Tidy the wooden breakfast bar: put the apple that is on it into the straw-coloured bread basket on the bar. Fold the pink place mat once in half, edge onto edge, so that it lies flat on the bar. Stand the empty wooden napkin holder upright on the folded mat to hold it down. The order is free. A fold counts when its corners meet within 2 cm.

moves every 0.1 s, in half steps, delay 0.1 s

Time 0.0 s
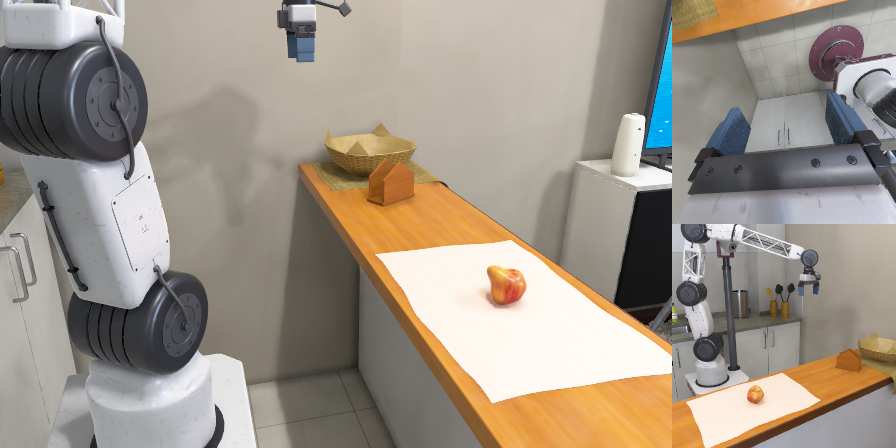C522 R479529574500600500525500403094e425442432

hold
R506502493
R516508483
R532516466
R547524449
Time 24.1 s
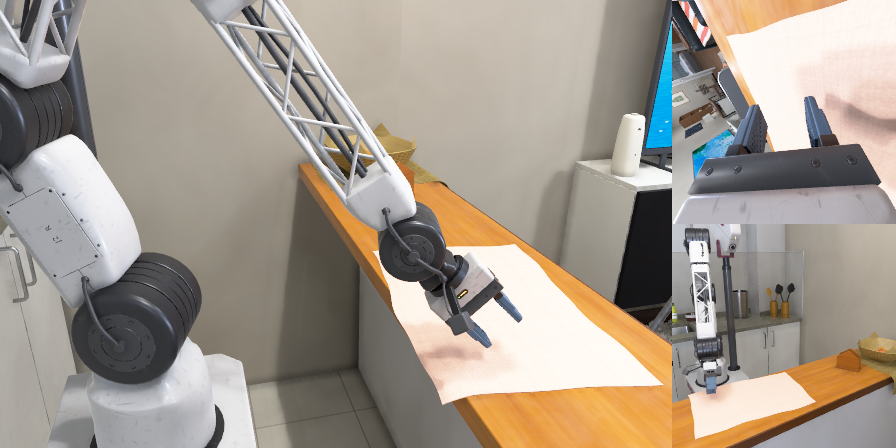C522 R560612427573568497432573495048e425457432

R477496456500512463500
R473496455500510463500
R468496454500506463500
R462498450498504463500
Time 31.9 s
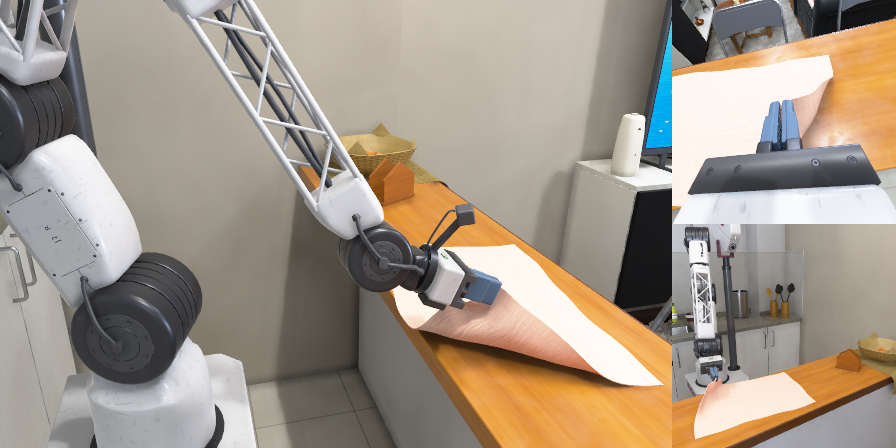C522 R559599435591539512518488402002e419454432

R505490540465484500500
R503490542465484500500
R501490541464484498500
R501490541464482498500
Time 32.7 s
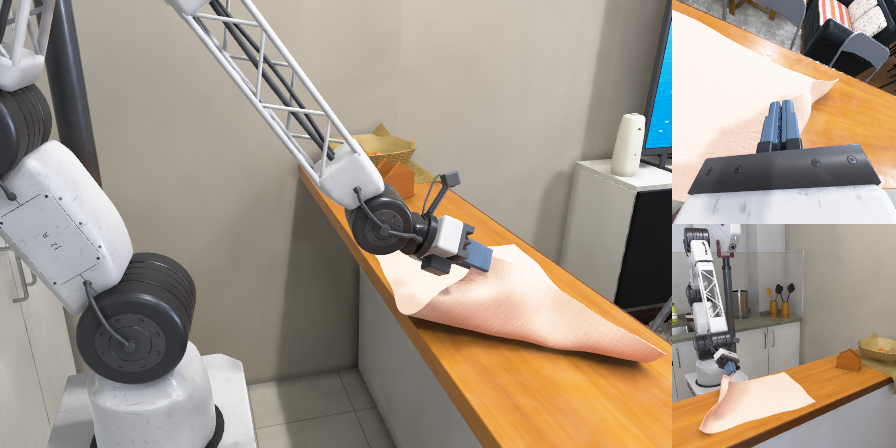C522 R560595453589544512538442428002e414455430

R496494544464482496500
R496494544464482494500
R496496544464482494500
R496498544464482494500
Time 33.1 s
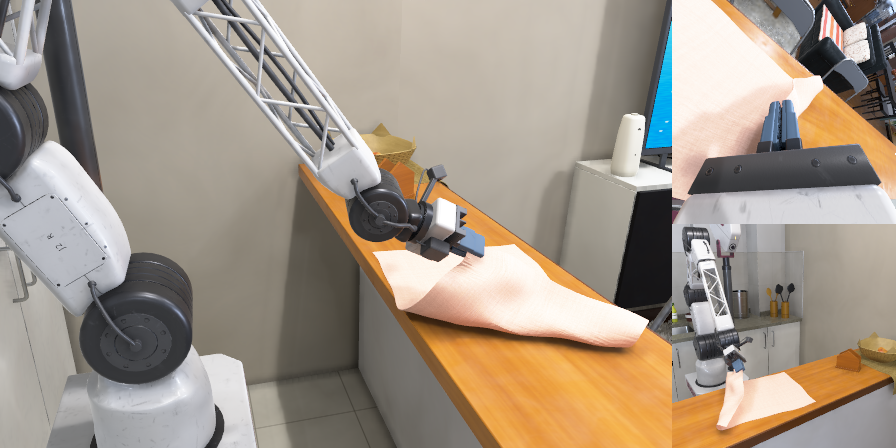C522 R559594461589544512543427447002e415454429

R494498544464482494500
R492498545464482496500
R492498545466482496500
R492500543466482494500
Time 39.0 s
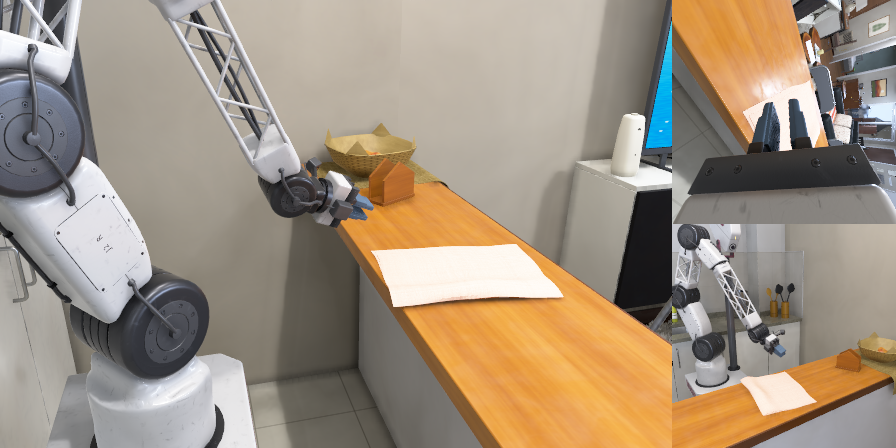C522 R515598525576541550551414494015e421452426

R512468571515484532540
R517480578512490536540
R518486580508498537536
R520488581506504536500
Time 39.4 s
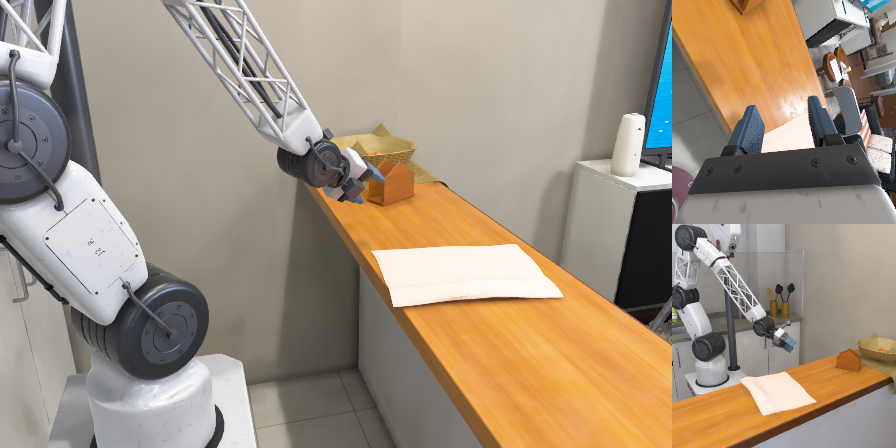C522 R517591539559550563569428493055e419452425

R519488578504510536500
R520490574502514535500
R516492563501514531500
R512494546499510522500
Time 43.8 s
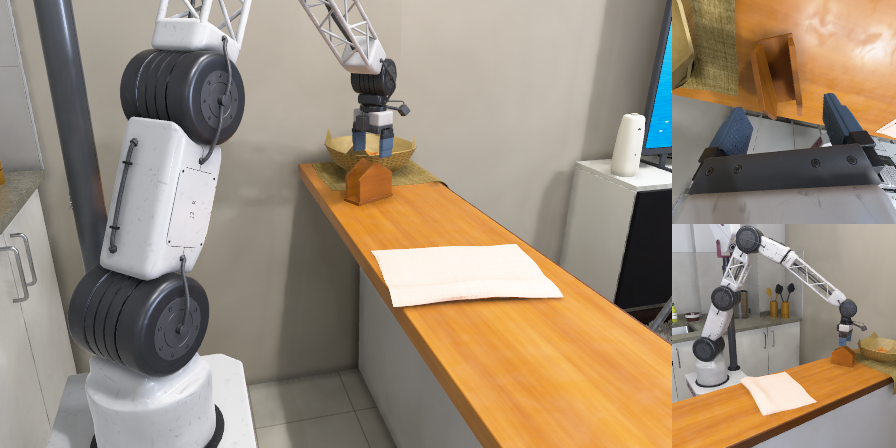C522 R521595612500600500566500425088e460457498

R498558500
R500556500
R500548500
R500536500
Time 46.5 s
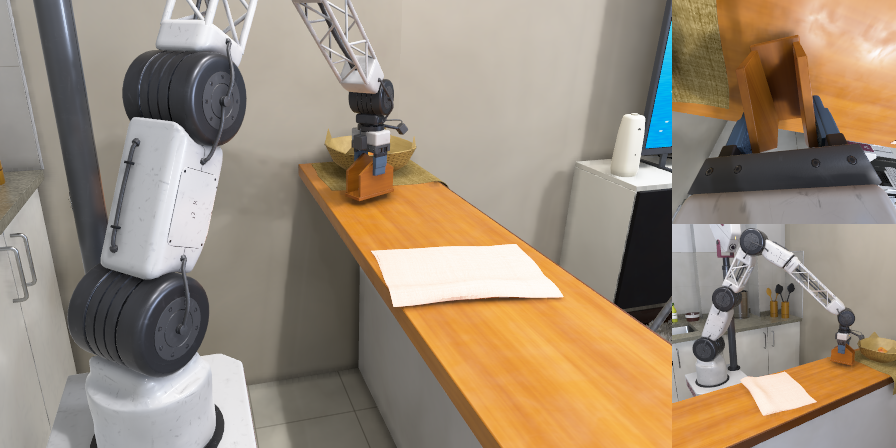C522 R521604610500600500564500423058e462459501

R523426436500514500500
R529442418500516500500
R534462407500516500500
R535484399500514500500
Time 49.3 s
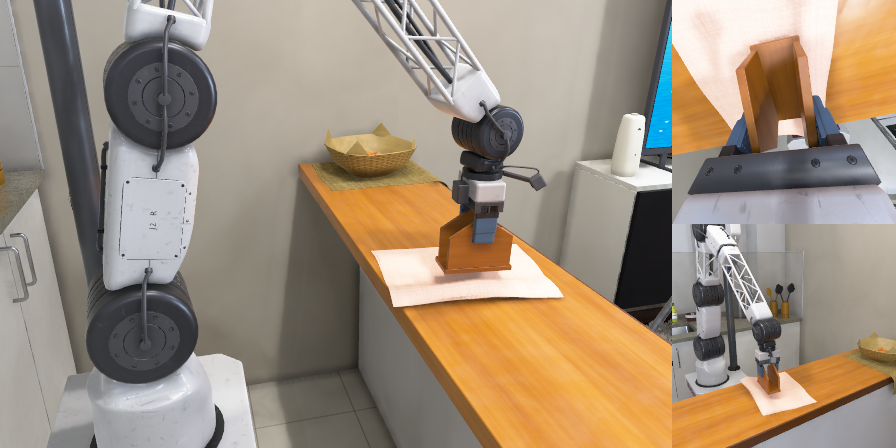C522 R564600489500600500514500401058e459443446

hold
R500510502
R500522502
R498530502
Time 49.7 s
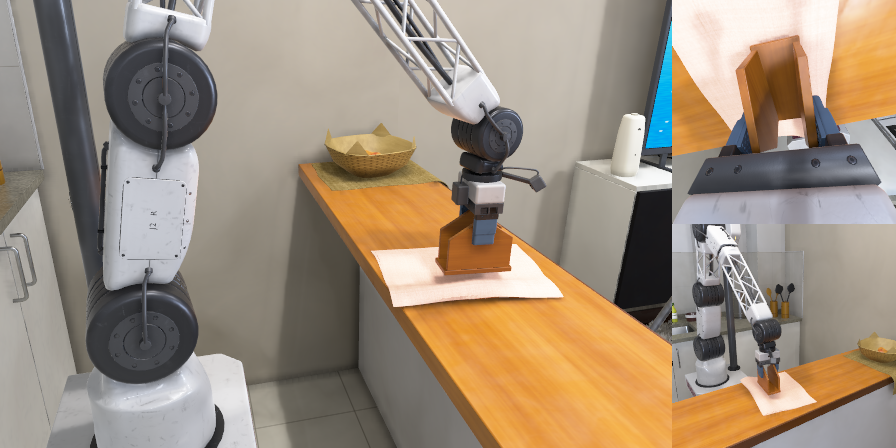C522 R564602489500600500514500401058e459443446

R498530500
R498526500
R500520500
hold
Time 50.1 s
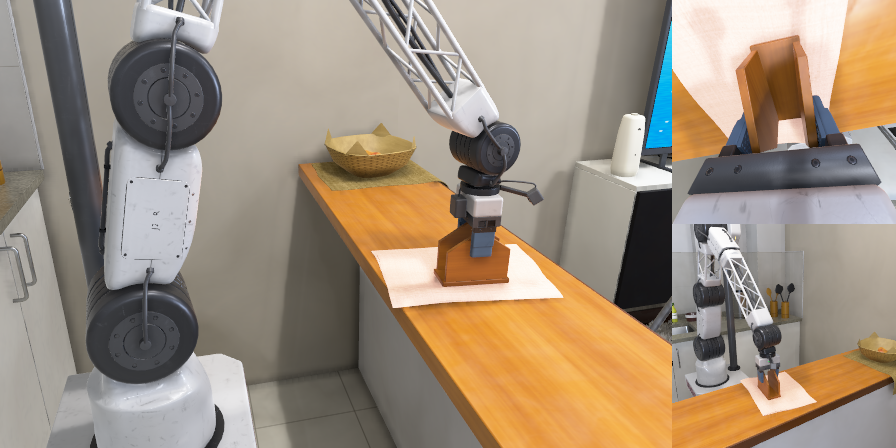C522 R564608489500600500514500401058e463444448

R500502500
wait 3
R500500500
R500502500
hold
R500504500
R504502501
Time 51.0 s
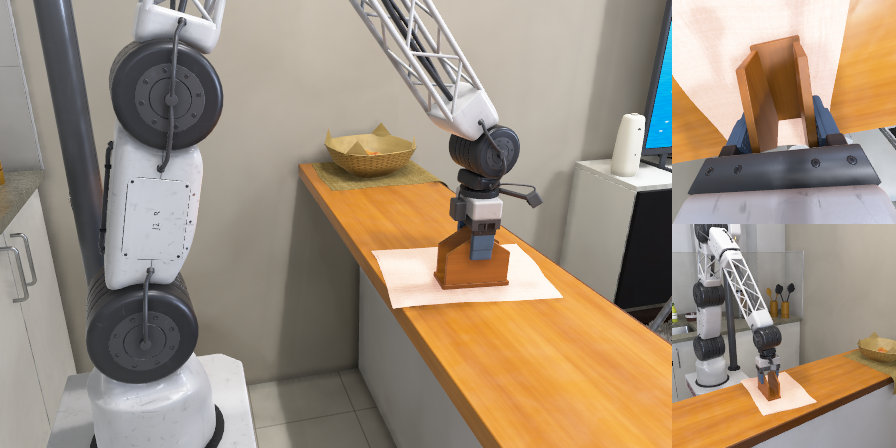C522 R564609489500600500514500401058e464445448

R507502504500496500500
R513502505500494500500
R519502506502492500500
R519502506502492500500
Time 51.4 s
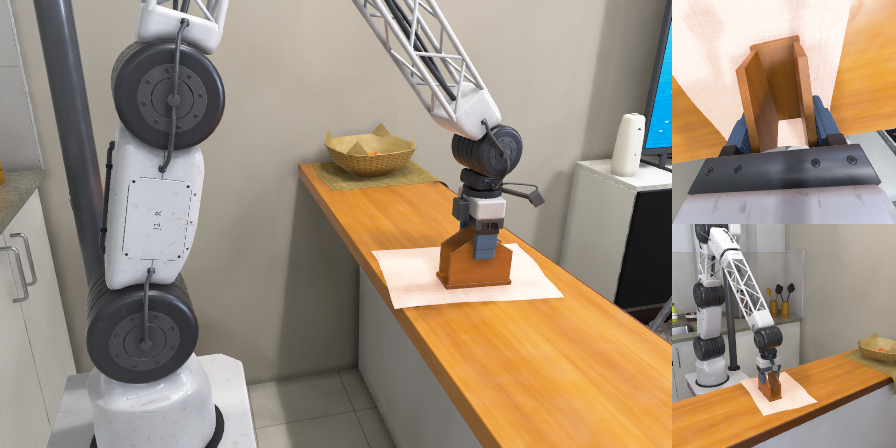C522 R566609490500600500516500401058e466445449

R517502506500492500500
R511502505500494500500
R505502503
hold
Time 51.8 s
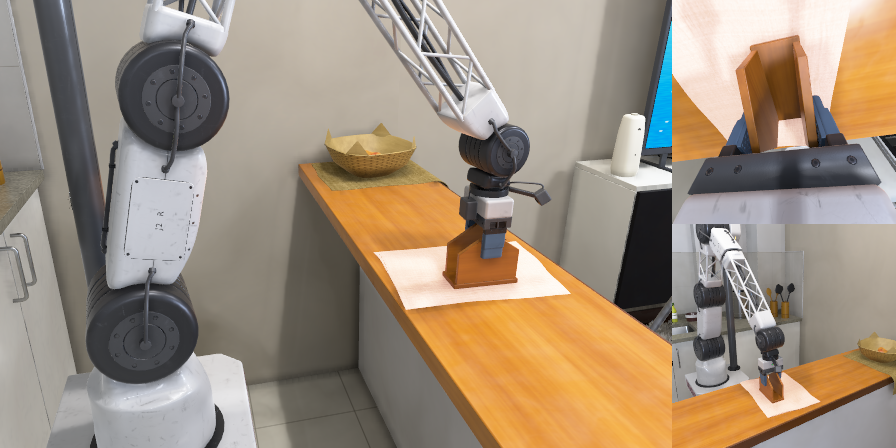C522 R568609491500600500521500402058e468446450

hold
hold
hold
R500500500500500500527
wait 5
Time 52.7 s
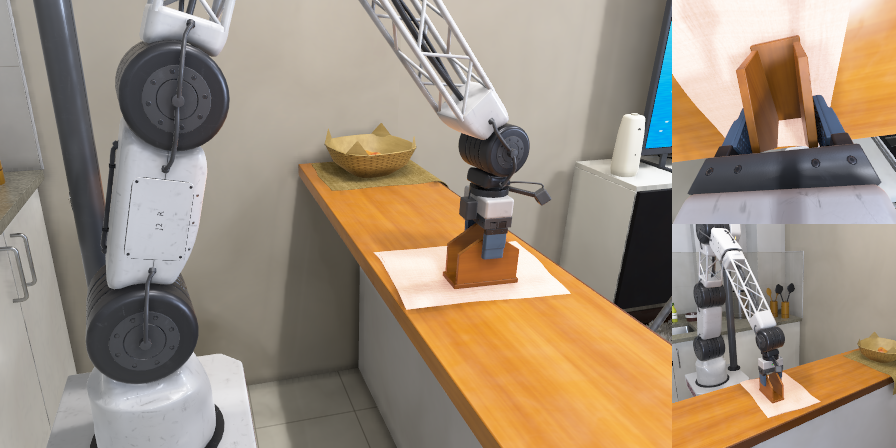C522 R568609491500600500521500402072e468446450

hold
hold
R500494500
R500482500
R502462500
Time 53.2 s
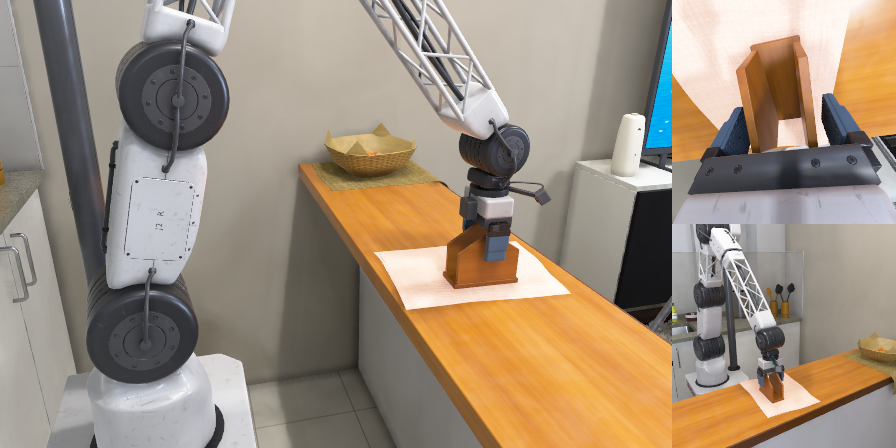C522 R568608491500600500521500402085e468446450

R502442500
R498420500
R492406498
R481404496
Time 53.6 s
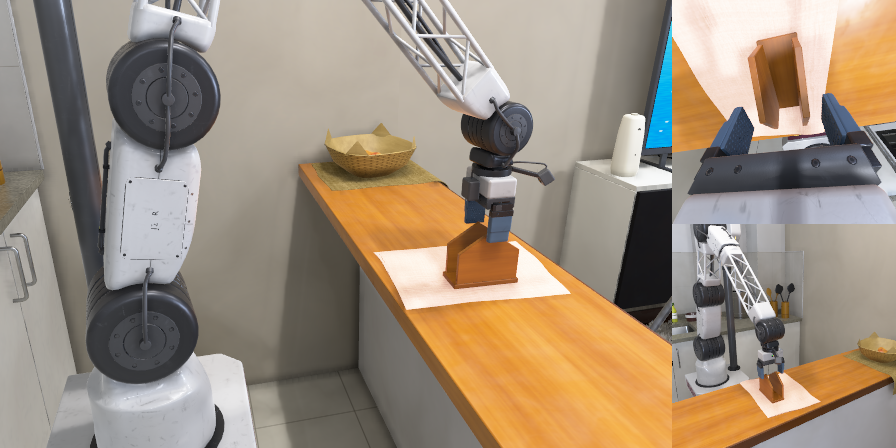C522 R569597491500600500521500402085e460444446

R465406490
R450412484
R439422482
R434432483
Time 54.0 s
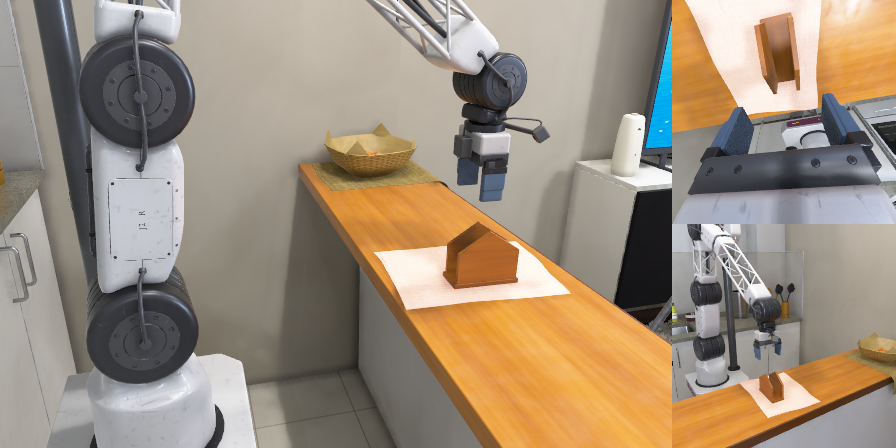C522 R562577489500600500521500402085e442440439

R440438484
R452448487
R465464490
R479480495
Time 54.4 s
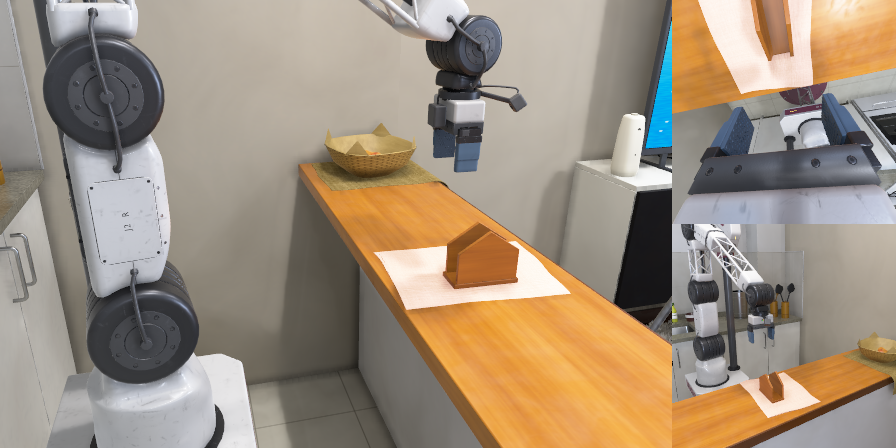C522 R549563485500600500521500402085e421439430

hold
hold
hold
hold
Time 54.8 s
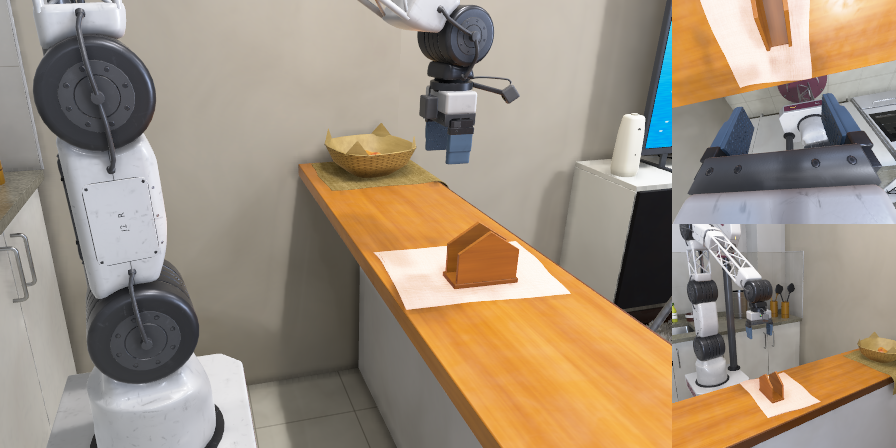C522 R547561485500600500521500402085e420439430

hold
hold
hold
hold
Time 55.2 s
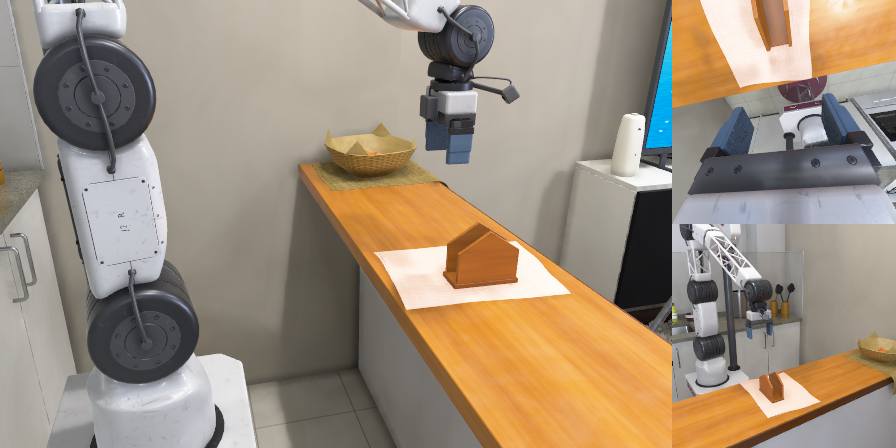C522 R547561485500600500521500402085e420439430

hold
hold
hold
hold
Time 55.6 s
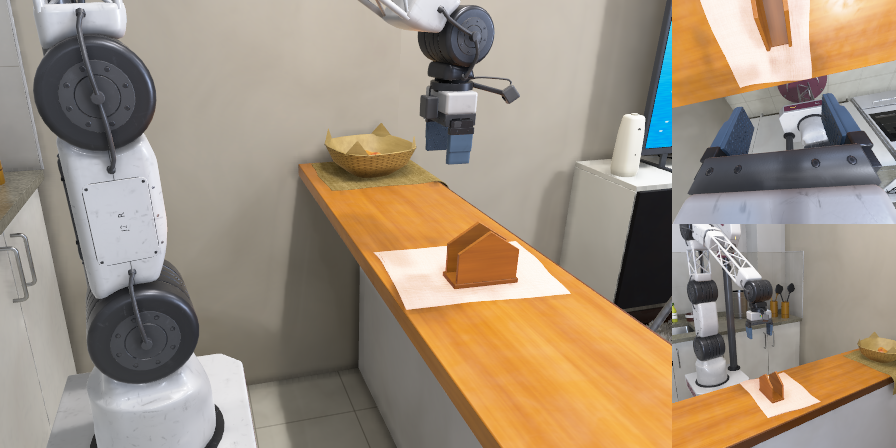C522 R547561485500600500521500402085e420439430

done
